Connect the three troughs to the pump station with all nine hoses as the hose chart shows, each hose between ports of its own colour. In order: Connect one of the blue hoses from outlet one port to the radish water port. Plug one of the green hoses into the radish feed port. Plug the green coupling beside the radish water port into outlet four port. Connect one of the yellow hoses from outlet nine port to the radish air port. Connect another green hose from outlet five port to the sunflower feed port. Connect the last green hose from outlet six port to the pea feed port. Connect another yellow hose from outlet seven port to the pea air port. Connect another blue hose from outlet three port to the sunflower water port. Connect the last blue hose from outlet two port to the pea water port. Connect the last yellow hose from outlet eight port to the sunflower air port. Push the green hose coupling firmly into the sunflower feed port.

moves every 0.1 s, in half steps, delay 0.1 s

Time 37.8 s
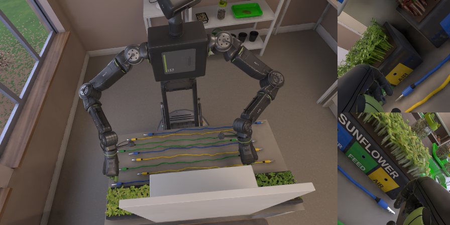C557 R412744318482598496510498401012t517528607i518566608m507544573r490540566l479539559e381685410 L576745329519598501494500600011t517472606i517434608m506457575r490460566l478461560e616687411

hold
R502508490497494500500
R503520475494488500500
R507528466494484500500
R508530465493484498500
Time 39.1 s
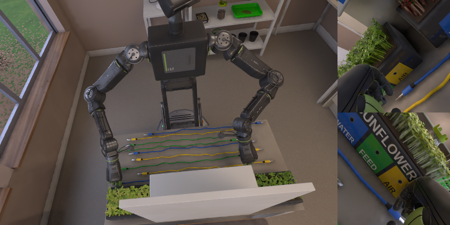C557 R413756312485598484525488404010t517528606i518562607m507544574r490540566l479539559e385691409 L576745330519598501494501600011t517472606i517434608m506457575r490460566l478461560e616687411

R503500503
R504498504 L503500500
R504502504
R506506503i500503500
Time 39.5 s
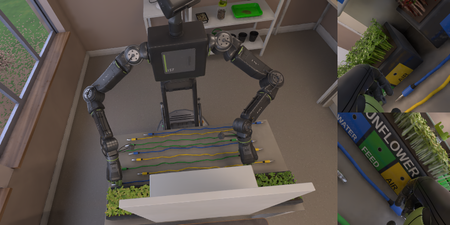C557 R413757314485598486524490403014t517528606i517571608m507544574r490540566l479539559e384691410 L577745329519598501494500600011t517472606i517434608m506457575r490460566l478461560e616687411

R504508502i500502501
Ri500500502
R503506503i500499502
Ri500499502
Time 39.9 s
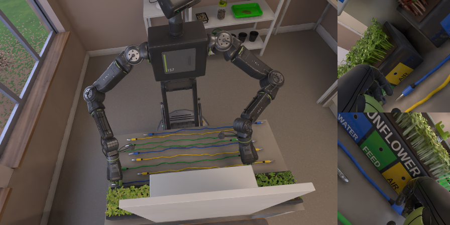C557 R413757314485598486524490403014t517528606i517571607m507544574r490540566l479539559e384691410 L577745329519598501494500600011t517472606i517434608m506457575r490460566l478461560e616687411

Ri500499502
Ri500499502
hold
Ri500500502
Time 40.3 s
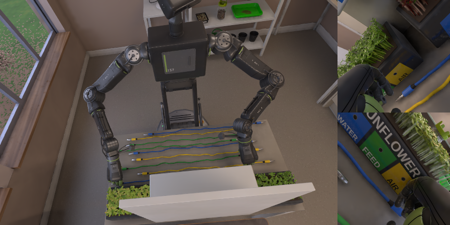C557 R413757314485598487524491403012t517528606i517568607m507544574r490540566l479539559e384691410 L577745329519598501494500600011t517472606i517434608m506457575r490460566l478461560e616687411

Rt500503500i500496501
R498502504i500495500
R498498504t500503500i500495500
R498496504t500503500i500495500
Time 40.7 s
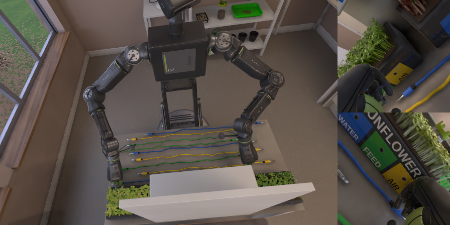C557 R414757314485598487524491403008t517530606i518563607m507544574r490540566l479539559e384691410 L577745329519598501494500600011t517472606i517434608m506457575r490460566l478461560e616687411

Ri500496501
Rt500502500i500495500
Rt500503500i501495500
Rt500503500i501495500
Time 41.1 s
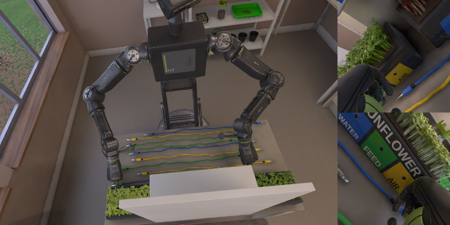C557 R413757314484598488524492403002t517533606i518558608m507544574r490540566l479539559e384691410 L577745329519598501494500600011t517472606i517434608m506457575r490460566l478461560e616687411

Rt500503500i500495500
R501488501500502503500t500503500i500496500
R501476501t500503500
R504472502503508506500t500504500
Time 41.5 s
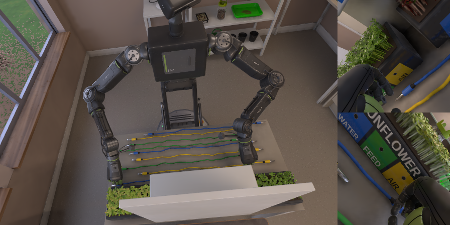C557 R413756314484598488523492403000t517537607i519552608m507544574r490540566l479539559e384691410 L577745329519598501494500600011t517472606i517434608m506457575r490460566l478461560e616687411

R506474503504514510500t500504499
R506484503504510507500t500500499i500499499
Rt501506496i501494496m500500499r500501499l500500499
R500498503t502514491i503487490m500500497r500500497l500501498
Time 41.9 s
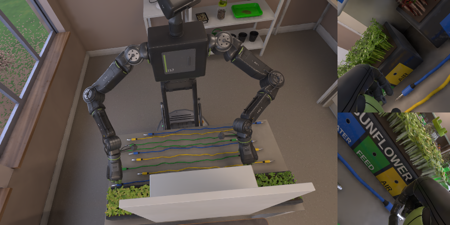C557 R414751314478597492517496402000t517539607i519552609m507544574r490540566l479539559e384690409 L577745329519598501494500600011t517472606i517434608m506457575r490460566l478461560e616687411

Rt504521485i505481484m500500497l501500497
Rt504523483i505480483m500500497r500500497l501501497
Rm500500497r500500497
R498490504500502500500t504521485i505482485
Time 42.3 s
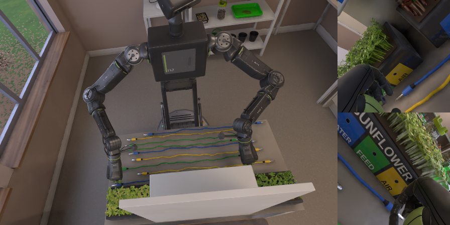C557 R414751314478597492517496402000t517540606i519550607m507544571r490540563l479539556e384690409 L576745329519598501494500600011t517472606i517434608m506457575r490460566l478461560e616687411

R494474511503504497500t502510493i502493493m500500501r500500501l500500501
R491464517503506494500t500494499i499509499l500499503
R491464517504506493500t500487502i498516501m500500502r500500502l500499504
R493472513503506494500m499500502r500500502l500500502
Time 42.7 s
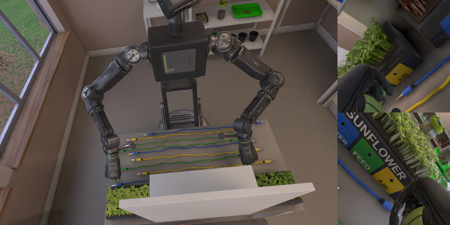C557 R413747316480598494514497401000t517541605i519552606m507544570r491540563l479540557e382688410 L577745329519598501494500600011t517472606i517434608m506457575r490460566l478461560e616687411

R496484507t500492502m499500502r500500502l500500501
Rt500497499m500500503r500500502
R501498501t500499499m500500502
hold
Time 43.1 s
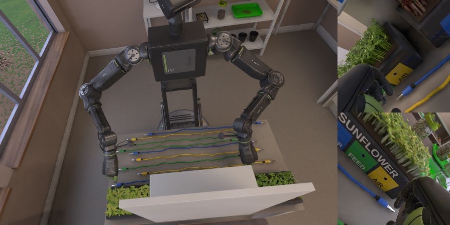C557 R412744318482598496511498401012t517528607i517566608m506544573r491540565l479539559e381686411 L577745329519598501494500600011t517472606i517434608m506457575r490460566l478461560e616687411

R501496501504500499500t499491501i499510500 L500498503503500503500t499510501i499490500
R501496501511502495500t497484508i497520511 L499498501510500507500t497516508i497480512
R500500500517506492500t499479515i498529517 L499502499517500512500t498522516i497471518
R500508500521508491500t498471514i499529511 L499512499521500513500t498529514i499471511
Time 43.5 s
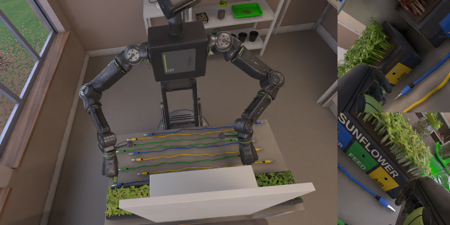C557 R412744318484599500511502401026t516519609i516577612m506544574r491540566l479539559e381686410 L576745329517599504494497600026t516481609i516423612m506457575r490460566l478461560e616687411

R500516500520506492500t503476508i501517503 L500520500517500512500t500524507i501483502
R501528501t501486501 L499528501
R500530503501502499500t499495499 L500530503501500501500
R501524504e504506496 L501524504
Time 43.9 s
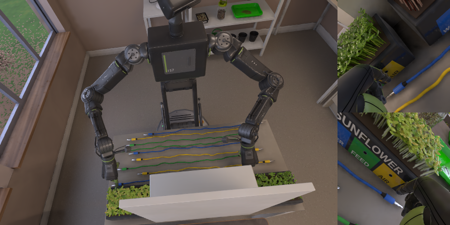C557 R412748318489599513507514401070t517490624i515606624m506544574r491540566l479539559e384687406 L576750329509598515495485599070t515511623i515394624m506457575r490460566l478461560e614687408

R500514503 L500514503t500501500
hold
hold
R501498501
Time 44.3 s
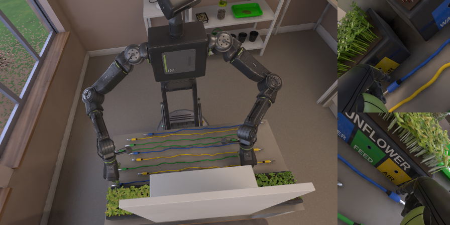C557 R412752318490599513507514401071t515488623i515605624m506544574r491540566l479539559e385688405 L576753329509598516494485599072t515512623i515394624m506457575r490460566l478461560e614689409

hold
L501498501
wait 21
R506500506 L494500506
R508500512 L490502512
R505500520 L491502522
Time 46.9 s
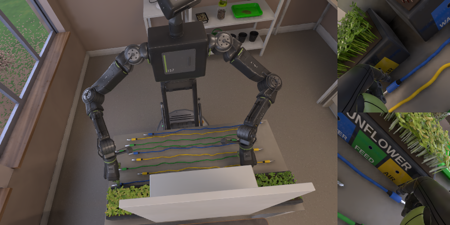C557 R413752319490599513507514401071t515488623i515605624m506544574r491540566l479539559e385688406 L575754330509598515494485599072t515512623i515394624m506457575r490460566l478461560e614689409

R501498524 L496500531e512494513
R499498528 L499498537
R499498531 L500498538
R499498528 L500500535
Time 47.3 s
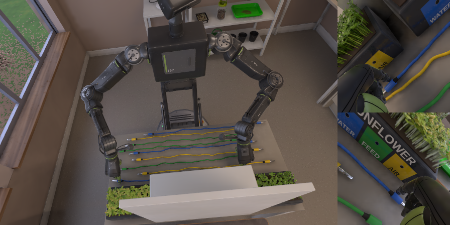C557 R413752324490599513507514401071t515488623i515606624m506544574r491540566l479539559e383687409 L574754336509598515494485599072t515512623i515394624m506457575r490460566l478461560e616689411

R499498525 L499498531
R499498520 L499498525
R500498514 L500498517
hold
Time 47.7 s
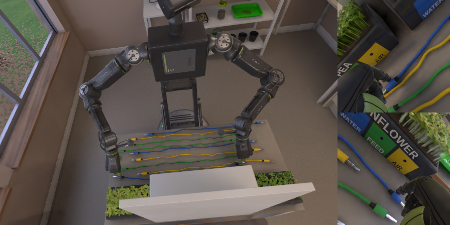C557 R412752329490599513507514401071t515488623i515606624m506544574r491540566l479539559e380686412 L574754342509598515494485599072t515512623i515394623m506457575r490460566l478461560e619688415

R500498503
hold
hold
hold
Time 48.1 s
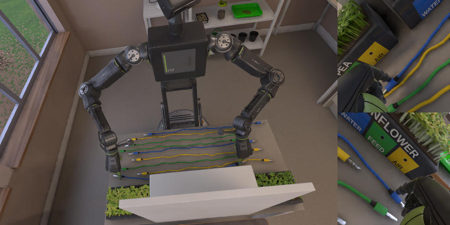C557 R412753329490599513507514401071t515488623i515606624m506544574r491540566l479539559e380685413 L574754342509598515494485599072t515512623i515394624m506457575r490460566l478461560e619688416

hold
hold
hold
hold
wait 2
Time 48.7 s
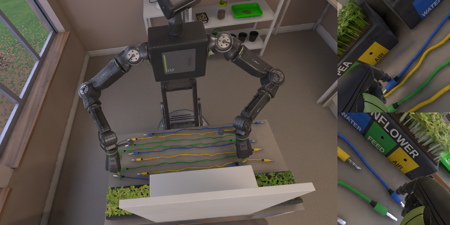C557 R412753329490599513507514401071t515488623i515606624m506544574r491540566l479539559e380685413 L574754342509598515494485599072t515512623i515394624m506457575r490460566l478461560e619688416

hold
hold
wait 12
L502498496
L502498487
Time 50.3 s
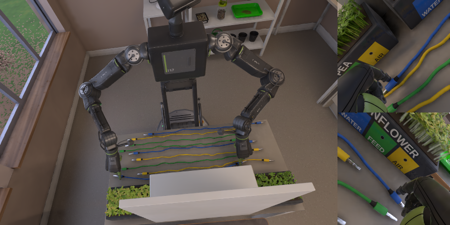C557 R412753329490599513507514401071t515488623i515606624m506544574r491540566l479539559e380685413 L574754342509598516494485599072t515512623i515394624m506457575r490460566l478461560e619688416

L500498483
L500498483
L500496489
hold
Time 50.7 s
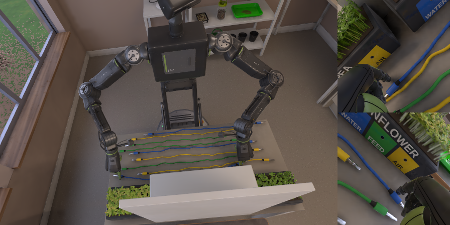C557 R412753329490599513507514401071t515488623i515606624m506544574r491540566l479539559e380685413 L574754339509598516495485599072t515512623i515394624m506457575r490460566l478461560e617689414

hold
hold
hold
hold
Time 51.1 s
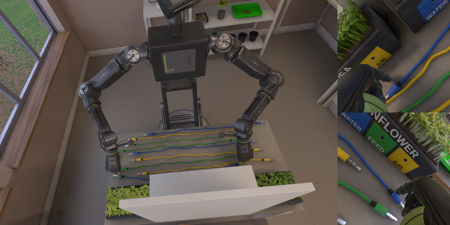C557 R412752329490599513507514401071t515488623i515606624m506544574r491540566l479539559e380685413 L574754338509598515494485599072t515512623i515394624m506457575r490460566l478461560e617689413

hold
hold
hold
hold
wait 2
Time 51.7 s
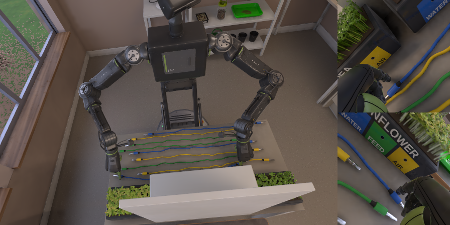C557 R412753329490599513507514401071t515488623i515606624m506544574r491540566l479539559e380685413 L574754338509598516494485599072t515512623i515394624m506457575r490460566l478461560e617689413

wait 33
R500482492497506503500t500506501i500497501 L502484496497496497500t500495502i500506502
R502466482493512504500t500516501i499489502 L502470487496492496500t500486501i500517499
R502464476490520507500t500516498i500489502 L500466483490486493500i500515499
R501472475488524508500t500513493i500487497 L503472483488480490500t499490499i500511493
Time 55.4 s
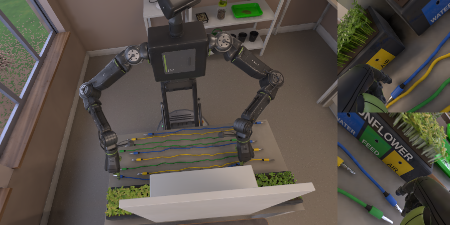C557 R412749327489599511502511401062t515495624i515601625m506544574r491540566l479539559e380685412 L574751337510598514491487599061t516506625i515403626m506457575r490460566l478461560e617688412

R502480473488526508500t501512485i500490492 L502478484488478490500t500492494i501512484
R502484476488526508500t501510486i500489485 L503482486489480491500t500488487i501511486
R502488482490520507500t501511490i501490485 L500488489490484493500t501489484i501510491
R502490487491514505500t501510496i501490491 L502492493492488494500t501490488i501510498
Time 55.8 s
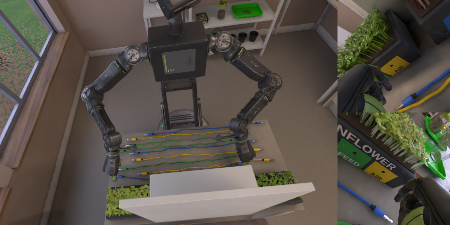C557 R412745321485599506483503402034t516514611i515583617m506544574r491540566l479539559e384688408 L575746333515599508476496597036t516490618i516422610m506457575r490460566l478461560e614690410

R503494494494508503500i502490497 L500494497t501489494i501506499
R501496501499504501500t501503499i501494499 Lt501491498i501505500
Ri501495500 L501498501t501492500i501504500
R501498501t500499500i500496500 Lt500499499i501506498m500500499r500500499l501500499
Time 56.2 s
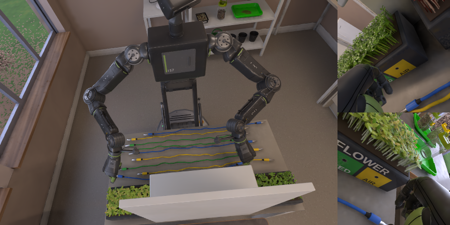C557 R412744319483598503475499403018t517524607i517570608m506544574r491540566l479539559e385690406 L575745331517598505471500596018t517477606i517431608m506457575r490460566l478461560e613690408

Rt500501500 Lt500502500i500502500r500499500l501500500
Rt500503500i500498500 Lt500499500r500500501
Rt500504500 Lt500497499i500503499r500500501
R501500501500494500500t500503499i501495498m500500499r499500499 Lt500497500i500499500m500500501
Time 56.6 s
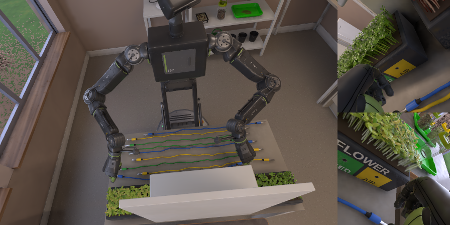C557 R412744319483598503475499403015t517525606i517567608m506544574r491540566l479539559e385690406 L575745331518598505471500596014t517475606i518435608m506457574r490460566l479461559e613690408

R501506501500482500500t500501499i501497499m500500501r499500500
R500512503501474501500t500505498i501494498m500500498r500501498l500500498
R500514503501468501500t500500501i499502501m500500501r500500501l500500501
R501514501501466501500l500500501
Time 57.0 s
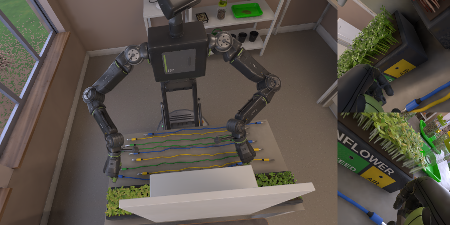C557 R413745318482598502487499401010t517528605i518563607m506544573r490540565l479539559e384689408 L575745331518598505471500596012t517472606i518434608m506457575r490460566l479461560e613690408

R501516501501466499500
R501516501501464499500
R501516501501464501500
R503518503501466501500
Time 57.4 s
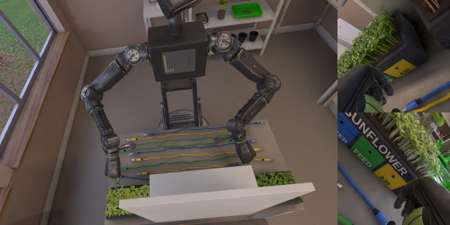C557 R413749318482598498513501401012t517528606i517566608m506544574r490540566l478539560e382687410 L575745331518598505471500596012t517472606i518434608m506457575r490460566l479461560e613690408

R503520503501468499500
R501524501501474499500
R500530500
R501528501500496500500
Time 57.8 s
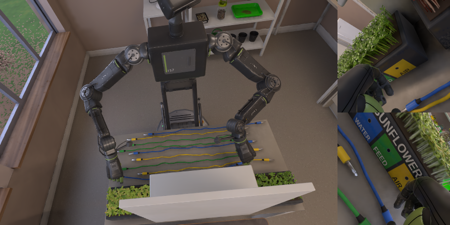C557 R413754318482598495536502407012t517528606i517566608m506544574r490540566l478539560e382687410 L575745331518598505471500596012t517472606i518434608m506457575r490460566l479461560e613690408

R503522503e506504494
R503512503
R501504501
hold
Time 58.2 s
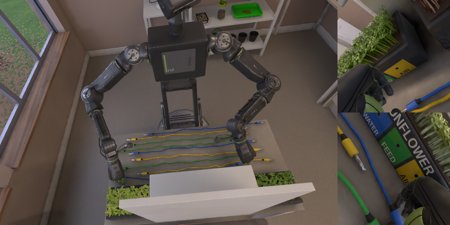C557 R413759318482598495537502407012t517528606i517566608m506544574r490540566l478539560e383688409 L575745331518598505471500596012t517472606i518434608m506457575r490460566l479461560e613690408

Rt501500500
hold
hold
hold
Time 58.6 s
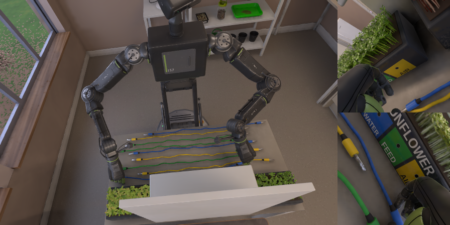C557 R413759318482598495538502407012t517528606i517566608m506544574r490540566l478539560e383688409 L575745331518598505471500596012t517472606i518434608m506457575r490460566l479461560e613690408

Rt502500500i500501500
R498500504t501505500i500495500
R498496504
R500494503i501495500
Ri500499500
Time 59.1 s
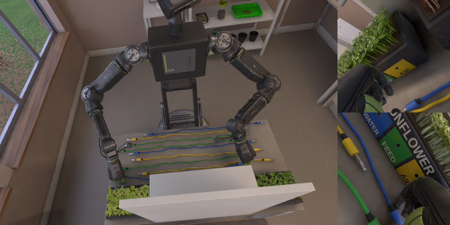C557 R413759318482598495538502407007t517531606i518563608m506544574r490540566l478539560e383688409 L575745331518598505471500596012t517472606i518434608m506457575r490460566l479461560e613690408

Rt501505497i502493496m500500499r500500499l501500499
Rt502513492i503486491m500500497r500500497l501500497
Rt502519489i504481488
Ri503484491m500500497r500500497l501500497
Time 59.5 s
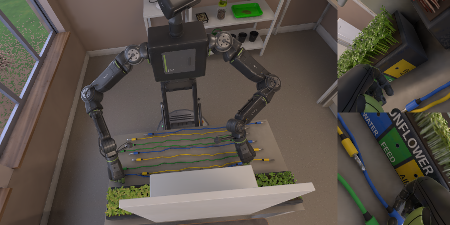C557 R413759318482598495537502407002t518534605i520558606m506544573r490540565l479539559e383688409 L575745331518598505471500596012t517472606i518434608m506457575r490460566l479461560e613690408

R501492501499502501500i502483491m500500497r500500497
R501484501499504501500t501513493i502487494m500500497r500500497l501500498
R501478501499510501500t501508495i502490496m500500497r500500497l500500498
R503474503499518501500m500500497l500500498
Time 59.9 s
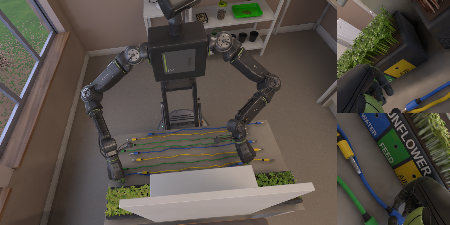C557 R413758318482598495536502407000t518536605i522558607m506544569r490540561l479539555e382687409 L575745331518598505471500596012t517472606i518434608m506457575r490460566l479461560e613690408

R504476502498524504500m500500497r500501497l500500498
R504480502497528506500t503510495i500490494m500500497l500501498
R504484502497528503500t503513493i501488492m500500497r500501498
R503486500497524503500m500501498r500501499l500501499
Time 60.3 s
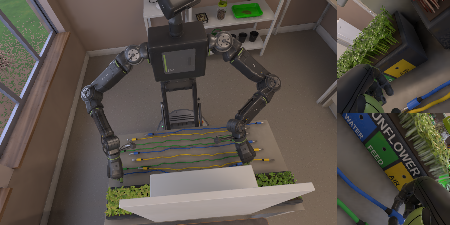C557 R414753318479598497520501402001t517535605i520558608m506544565r490540558l479540553e383688409 L575745331518598505471500596012t517472606i518434608m506457575r490460566l479461560e613690408

R501490501498518504500t503515493i500485492r500501499l500501499
Rl500501499
R501496501
Rt504515492r499501499
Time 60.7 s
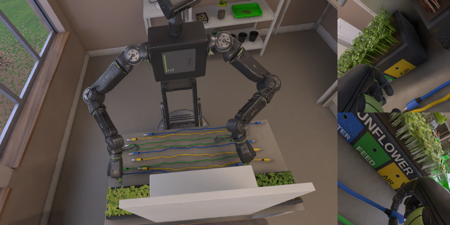C557 R414752318477597498507500400001t517535606i520557608m506545563r490541557l478541551e384690408 L575745331518598505471500596012t517472606i518434608m506457575r490460566l479461560e613690408

hold
hold
L497516500503496500500
Rt503514492i502488492m500501499r500501499l500501500 L494536497503492500500
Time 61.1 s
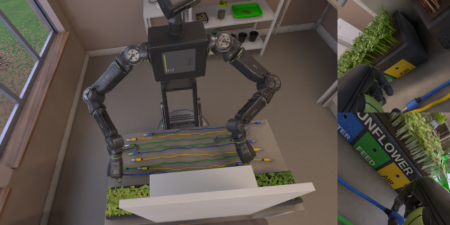C557 R414752318477597499507500400001t518535606i519557608m506545563r490542556l478541551e384690408 L575745331518598505471500596012t517472606i518434608m506457575r490460566l479461560e613690408

Rt503512494i502489494 L494548494504492502500e478516485
Rr500501500 L494548494504494502500
Ri501489493 L497540497
L499534501
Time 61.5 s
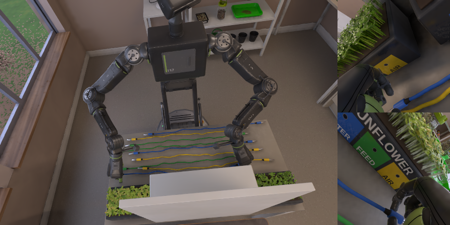C557 R414752318477597499507500400001t518535606i522557608m506546562r490543556l478542551e384690408 L573755330517598509466497594012t517472606i518434608m506457575r490460566l479461560e609694406

L500526503
L500516503
L503508503
Lt501500501
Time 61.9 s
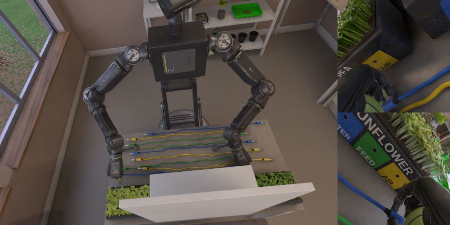C557 R414751318477597498507500400002t518534606i520557608m506546562r490543556l478542551e384690408 L573760330516598509466497594012t516472606i518434608m506457575r490460566l479461560e607696406

hold
hold
Lt502500502
Lt501501502i500505500
